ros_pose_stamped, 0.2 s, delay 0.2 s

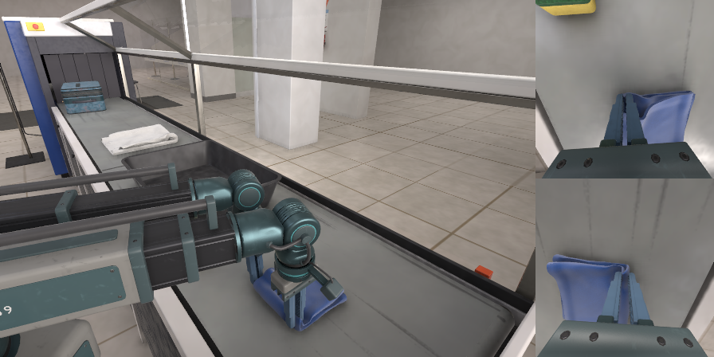R 293 -602 20, 9 -2 -100, -70 71 -8, 12. L 394 -508 20, 6 -6 -100, 70 -71 9, 5. Camera -139 -611 529, 90 13 -42, 13 -99 -1
right_pose: {position: {x: 0.2929, y: -0.6019, z: 0.0205}, orientation: {x: -0.381, y: 0.924, z: -0.028, w: 0.037}}
right_gripper: {position: 0.0116}
left_pose: {position: {x: 0.3938, y: -0.5079, z: 0.0203}, orientation: {x: 0.923, y: 0.382, z: 0.015, w: 0.040}}
left_gripper: {position: 0.0047}

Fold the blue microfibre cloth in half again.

right_pose: {position: {x: 0.3108, y: -0.6210, z: 0.0328}, orientation: {x: -0.376, y: 0.910, z: -0.165, w: 0.067}}
right_gripper: {position: 0.0080}
left_pose: {position: {x: 0.4091, y: -0.5241, z: 0.0334}, orientation: {x: 0.909, y: 0.376, z: 0.066, w: 0.167}}
left_gripper: {position: 0.0042}
